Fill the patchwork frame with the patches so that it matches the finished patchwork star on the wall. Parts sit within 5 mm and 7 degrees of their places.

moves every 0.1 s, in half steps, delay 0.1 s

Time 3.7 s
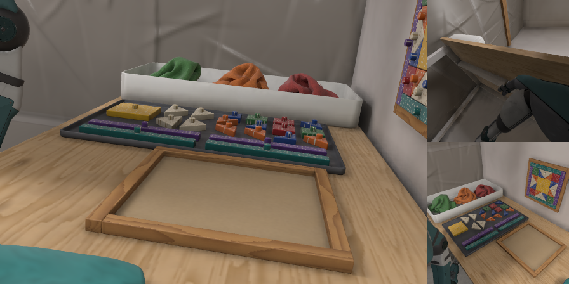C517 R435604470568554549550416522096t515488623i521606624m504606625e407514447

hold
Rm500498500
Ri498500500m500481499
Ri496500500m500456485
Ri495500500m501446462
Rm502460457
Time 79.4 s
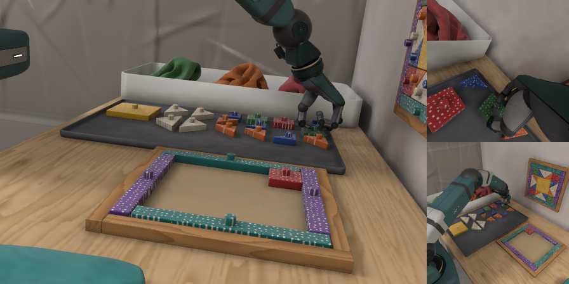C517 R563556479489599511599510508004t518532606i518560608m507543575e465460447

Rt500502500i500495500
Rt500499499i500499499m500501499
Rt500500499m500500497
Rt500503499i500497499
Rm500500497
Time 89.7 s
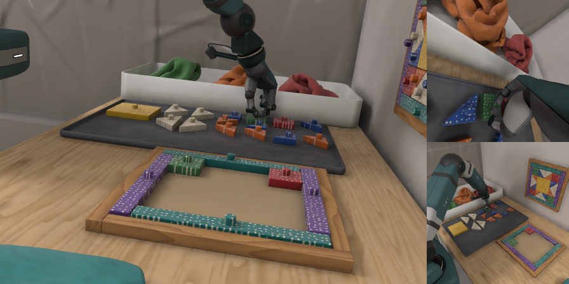C517 R534556500504597477572513568001t518533606i519557608m506543570e452445459

R499472501
R497462503
R499470501
R500488500500500500500
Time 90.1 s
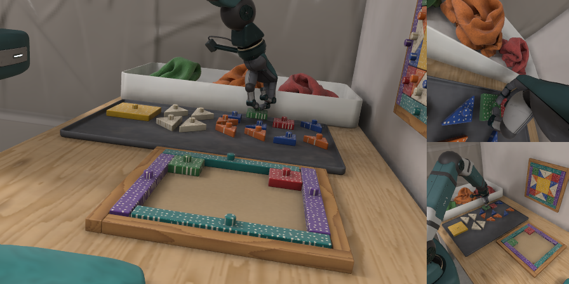C517 R534551500504597477572513568001t518534606i519557609m506543569e451442458

hold
hold
R504480487500504500500
R511464467503510500500
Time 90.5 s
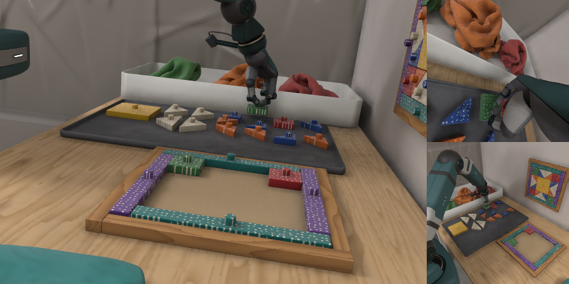C517 R534549500504597477572513568001t518534606i519557609m506543569e450441458

R524464425506524503500
R534478385510538504500
R535484365510544504500
R532484362511546502500
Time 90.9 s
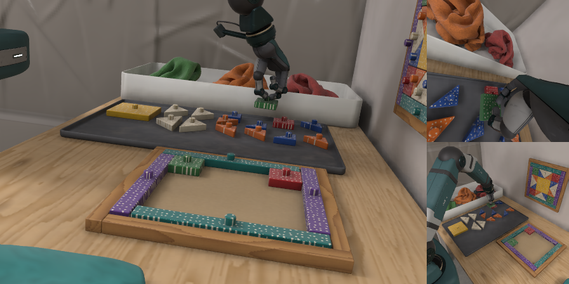C517 R538543487499598481582512556001t518534606i519557609m506543569e450437451

R525484361511546502500
R519490359511546502500
R509492358511546502500
R501492356513546501500
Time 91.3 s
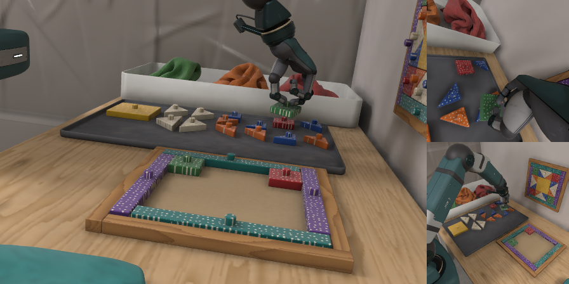C517 R544541460492599491596510528001t518534606i519557609m506543569e451434439

R492494350511546499500
R490494346511548499500
R483498348511548499500
R477502353511548499500
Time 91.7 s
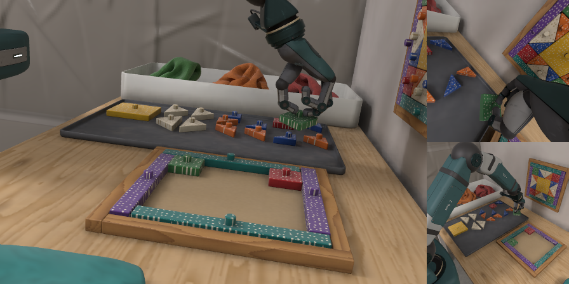C517 R543539431491600503599509495001t518534606i519557609m506543569e449431427

R470504357511546499500
R466508359513546498500
R460510362511548497500
R455510365512548495500
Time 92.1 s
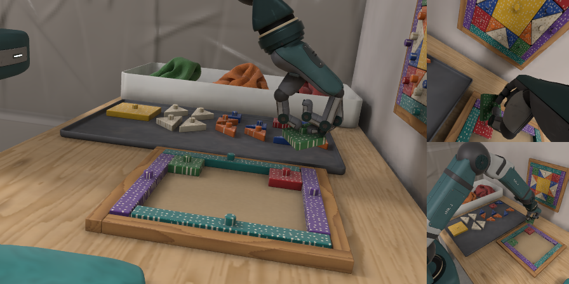C517 R538540402495599515592510463001t518534606i519557609m506543569e446429415

R449508365512548495500
R445512370511546497500
R452528395508538497500
R462544428506526497500t501501500i500497498
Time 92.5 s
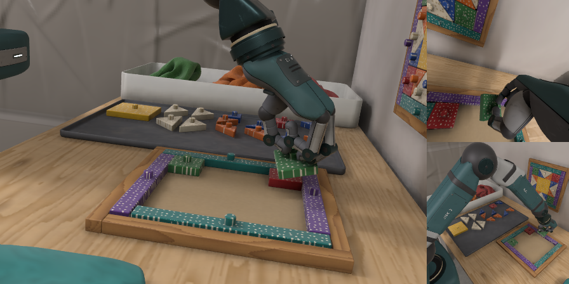C517 R529542376505597524575512435001t518534606i519557609m506543569e442429404

R478554461501514499500
R492550485
R506538500499498499500
R512524505
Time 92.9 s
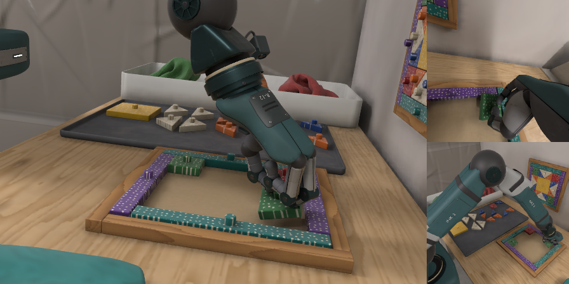C517 R525552367510596526566513426001t518534607i519557608m506543569e444433399

R511516502
R508512500t499502499
Ri500499500
R503504500
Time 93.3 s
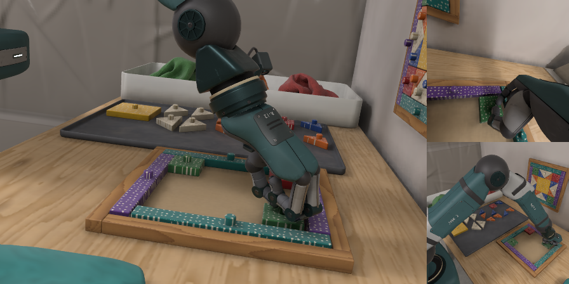C517 R527555367510596526567513427000t518534606i519555607m506543568e447436398

hold
hold
R499502489i500498499
R499502480500502503500
R500502482501504501500t500502500
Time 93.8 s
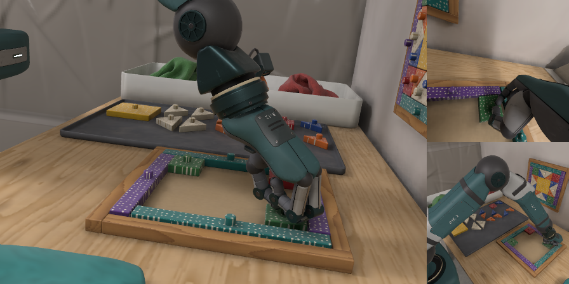C517 R527555367510596525567512427000t518535606i519555607m506543568e447436398

R501502487i500499500
Ri500499500
Rt500504501i500497501m500500506
hold
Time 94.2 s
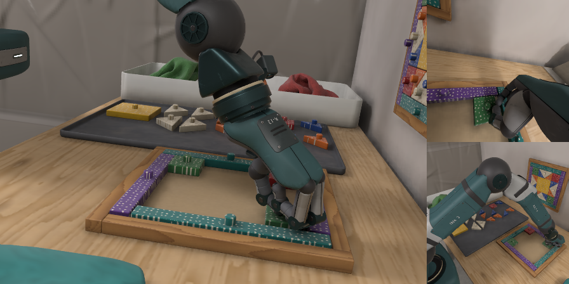C517 R527556364510596526566513426000t518537606i519553607m506543569e447438396

Rt500504500
R500496500t500495500i499508500
R501480501497494500500t500488500i499513499
R503466506492486503500t500489501i499512500
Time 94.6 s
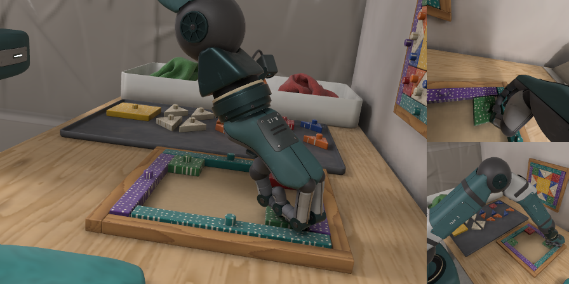C517 R527556364510596526566513426000t518539607i519554608m506543574e447437396

R508470515481464510500
R512488522472444516500t500498499
R512498522472444516500
R508500518479456511500t500500499
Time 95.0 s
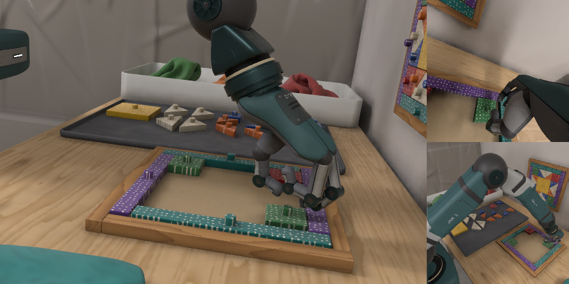C517 R529551366497599512584509446010t518528607i518565608m506543574e446435399

R505498510488476505500
hold
hold
hold
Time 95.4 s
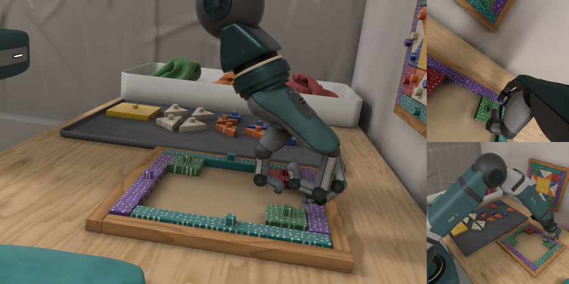C517 R529551368492600504591508459010t518528606i518565608m506543574e447435400

R499514501
R497526500
R499528499
R500518497
R501510499
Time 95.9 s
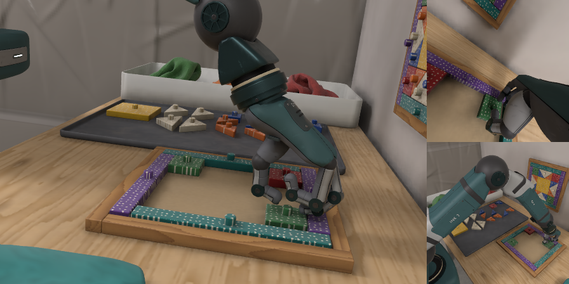C517 R529554368492600504591509459010t518528606i518565608m506543574e449437399

R500504500
hold
Rt500505500i500495500
hold
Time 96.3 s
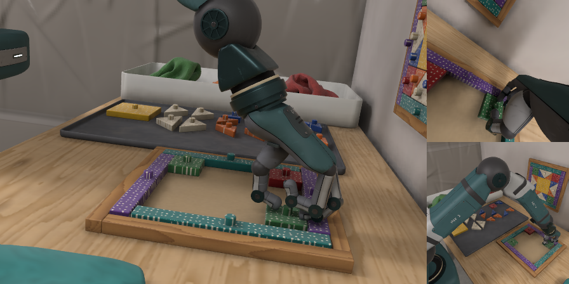C517 R529556367493600504591508459010t518529606i518565608m506543574e449438399

Ri500495500
Ri501494500
Rt500497500i501494500
Ri501494500
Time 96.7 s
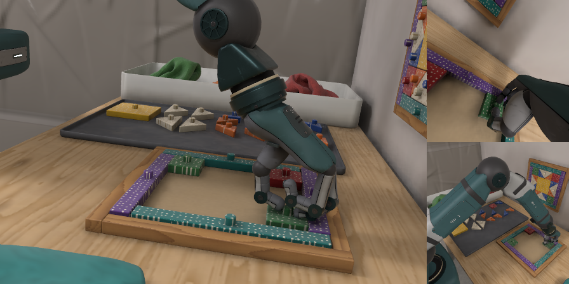C517 R529556368493600504591508459003t518533606i518560608m506543574e449438399

Rt500500499i500499499
Rt500503499i500499498m500500498
Rm500500497
Rt500503499m500500497
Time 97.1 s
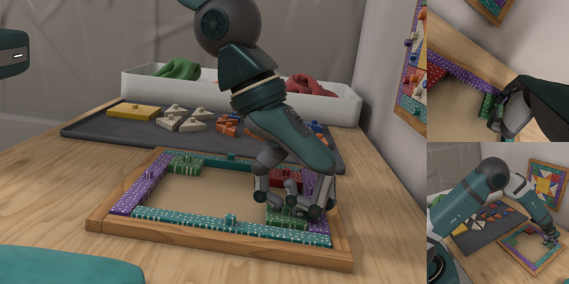C517 R529556367493600504591508459002t518532606i519556608m506543573e449438399

Rm500500497
Rt500501500m500500497
hold
R500500497
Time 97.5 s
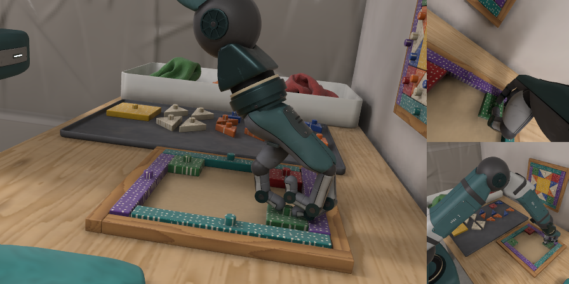C517 R529556367493600504591508459001t518533606i518557608m506543569e449438399

R498500490500502500500
R495500482
R496500483500502500500
hold
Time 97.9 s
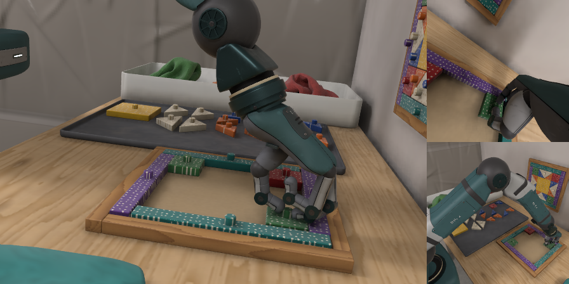C517 R528556365492600504590508458001t518533606i518557608m506543569e449438398

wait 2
Ri500499500
Ri500499500
Rt500497501i500502500
Rt500495501i500504500
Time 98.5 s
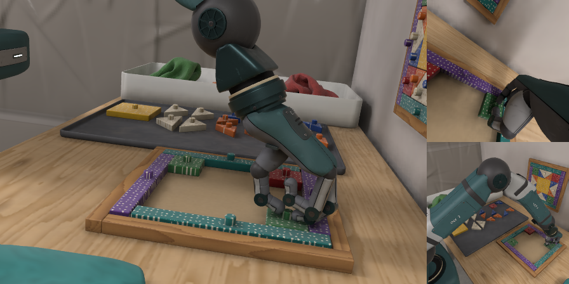C517 R528556365492600504590508457002t518533606i518557608m506543569e449438398

Rt500494501i500505499
Rt500498500i499505500m500500501
Rt500501499i499504500m500500503
Rm500500504
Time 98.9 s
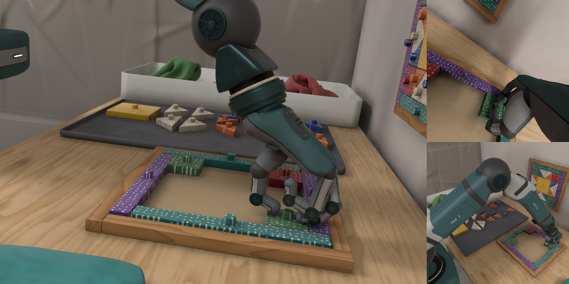C517 R528556365492600504590508457010t518528607i518563608m506543569e449438398

Rm500500504
hold
hold
R499478501t500499501i500501500
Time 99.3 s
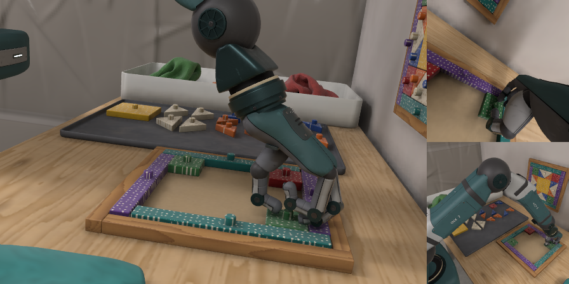C517 R528556365492600504590508457009t518529606i517565608m506543573e449438398

R505458510500498500500
R525456541499488501500t500499500
R549468577497476503500
R565480604496470504500
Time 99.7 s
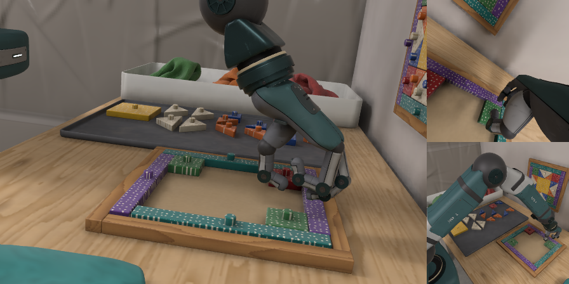C517 R531549370492600503592509462011t518528607i517566608m506543574e447435401

R569484618496468502500
R562490623496468502500
R553492623496468502500
R546490625496468502500
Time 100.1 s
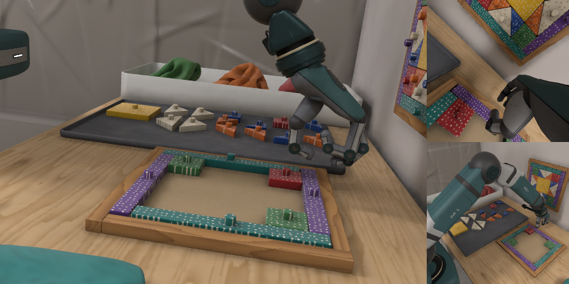C517 R544546393490599497598510484011t518528606i517566608m506543574e452437410

R541488628494468500500
R534490633496468499500
R528494636496470499500
R524500638497470500500
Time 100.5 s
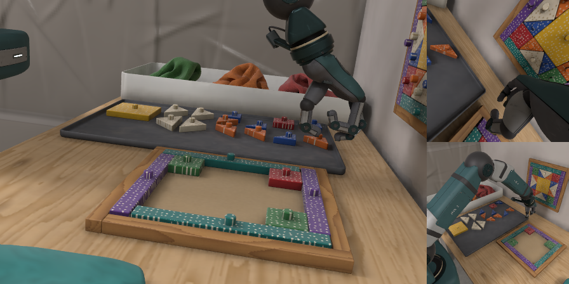C517 R552544419491599491599510506011t518528606i517566608m506543574e455438421

R521504638496470502500
R520506636494468500500
R516506635496470499500
R504508639496470499500
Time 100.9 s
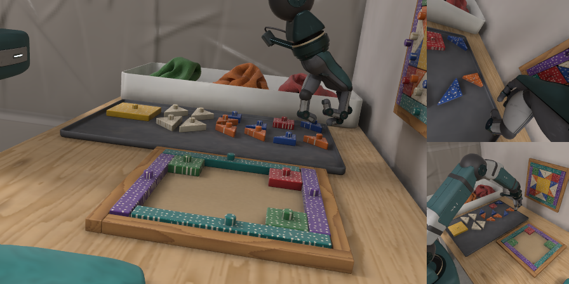C517 R555545443492599486596511525011t518528606i517566608m506543574e458442433

R493508642496470499500
R486510638496470499500
R483508633496472499500
R480508630496472499500
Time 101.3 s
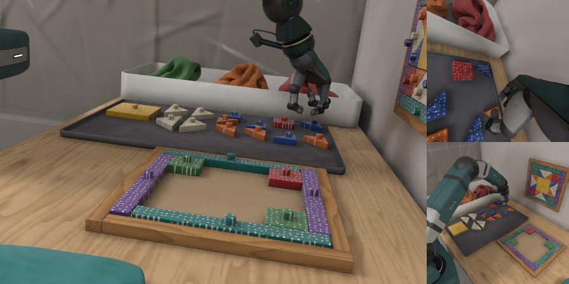C517 R554547474497598481587512548011t518528606i517566608m506543574e459447445

R477506622497474497500
R479516592499480499500
R486522557499488499500
R493520526
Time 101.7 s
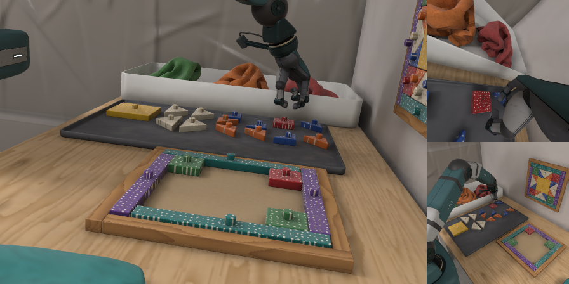C517 R550549495501598478578513561011t518528606i517566608m506543574e458451455

R498508511
hold
R499498501500500500500
R500502500
R499512501
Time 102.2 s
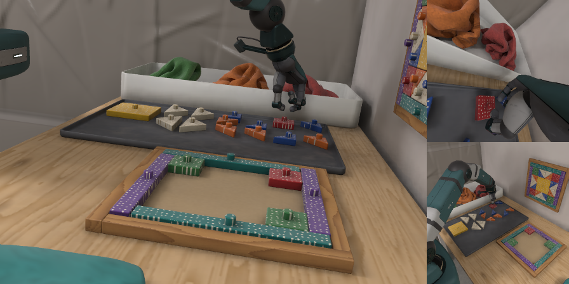C517 R550551497501598479577512562011t518528606i517566608m506543574e458453457

R500524503
R500526503
R500520500
R500510500
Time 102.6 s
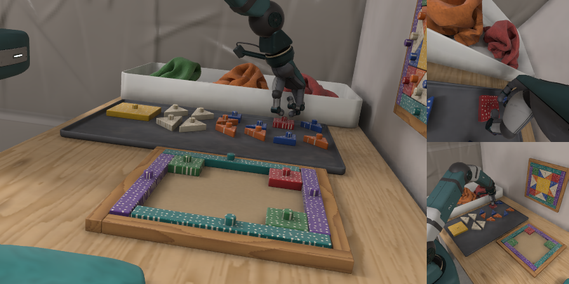C517 R550555498501598479577513562011t518528606i517566608m506543574e459455458

hold
hold
Rt500505500i501495500
hold
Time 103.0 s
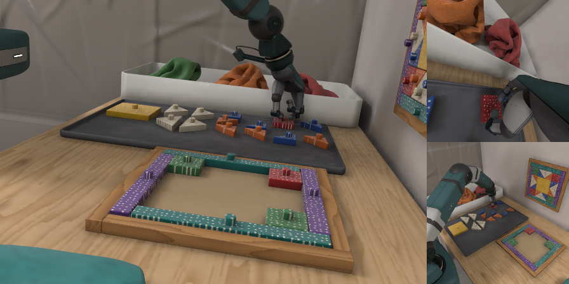C517 R550556498501598479577512562010t518528606i518566608m506543574e459456458

Ri501495500
Ri500495500
Rt500501500i500495500
Rt499502500i500495500
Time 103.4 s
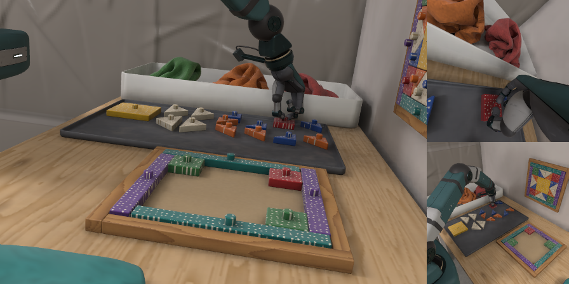C517 R550556498501598479577512562003t518533606i518560608m506543574e459456458

Rt500498500i500499499
Rt500500499i500498498m500500499
Rm500500497
Rt500503499i500498499
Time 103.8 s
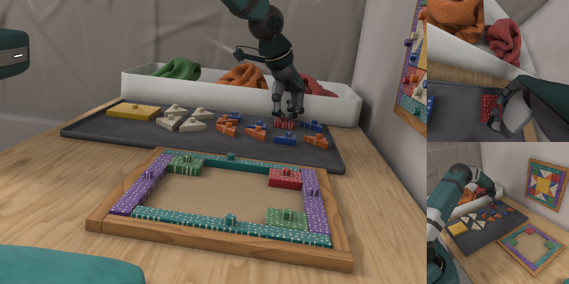C517 R550556498501598479577512562002t518533606i518557608m506543573e459456458

R500498500m500500497
R500492500m500500497
R500484500
R499470499
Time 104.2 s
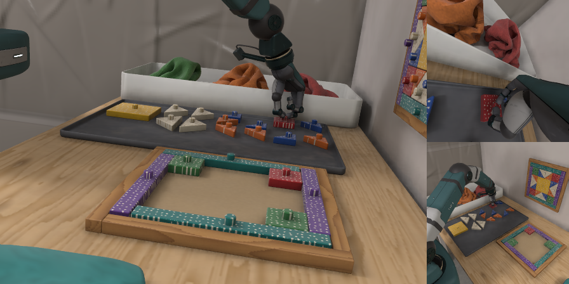C517 R550555498501598479577512562001t518534606i518557608m506543569e459456458

R501460499m500501499
R501470499
hold
hold
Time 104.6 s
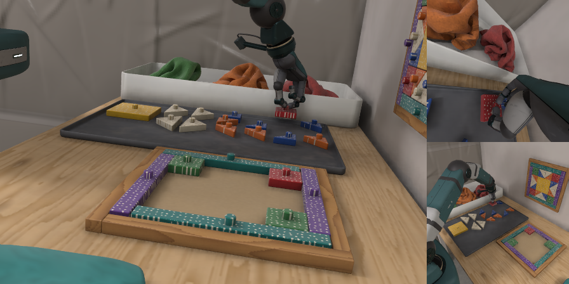C517 R550549498501598479577512562001t518534606i518557608m506544568e458452457

hold
R499482489500502500500
R501466472501508501500
R501466431504518501500
R500480392507530501500
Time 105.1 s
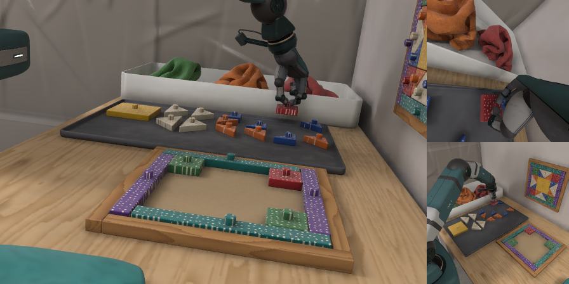C517 R550546495501598479579512560001t518534606i518557608m506544568e457450456

R493488367509536502500
R486490363510538504500
R482492365509538502500
R482494368509538502500
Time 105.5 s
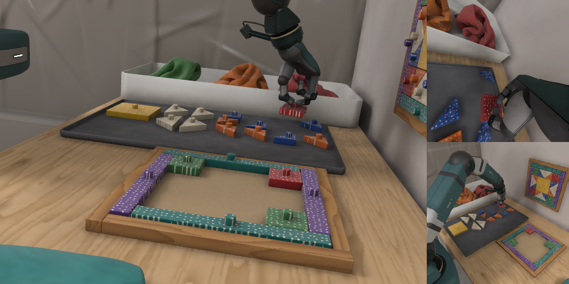C517 R549543471495599486591510541001t518534606i518557608m506544568e454440445

R476494365509538502500
R467492366509540502500
R456492364510540501500
R449494362510542501500
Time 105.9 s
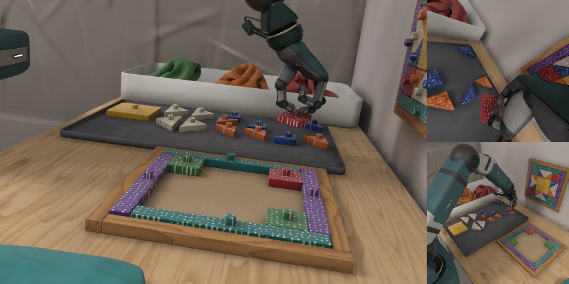C517 R544541445491599495598510515001t518534606i518557608m506544568e450433433

R440496363510542501500
R436496367510542501500
R431500371508542500500
R425504374508544500500
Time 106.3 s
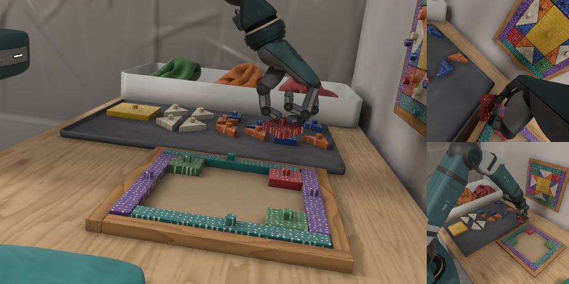C517 R532540419491599505599509486001t518534606i518557608m506544568e443426422

R420504377510544498500
R417502383510546498500
R410504387510546498500
R402506393508548497500
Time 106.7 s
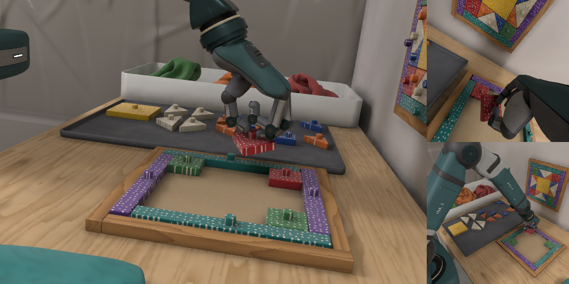C517 R517541395496599515589510456001t518534606i518557608m506544568e435421413

R393506404510548495500
R391508418510546495500
R420528442507532498500
R456548463503518500500
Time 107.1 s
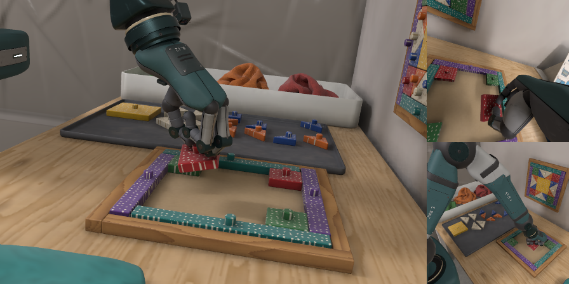C517 R497542376506597522570512430001t518534606i518557608m506544568e426417407

R483556482
R498546496
R506532505500498500500
R509524508
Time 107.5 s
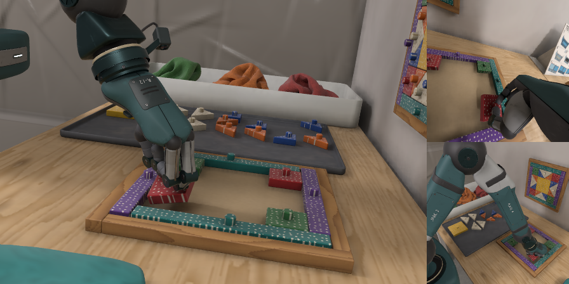C517 R492552372508597523564513425001t518534606i518557608m506544568e430421401

R501516501
R494510495
R493504493500502500500
hold
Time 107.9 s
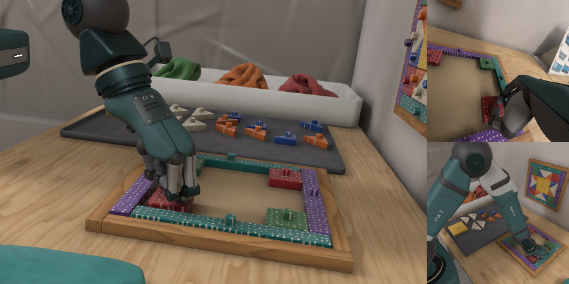C517 R493555373508597523565513425001t518534606i518557608m506544568e433423400

R500500500
hold
R497500500
R491500495497496503500
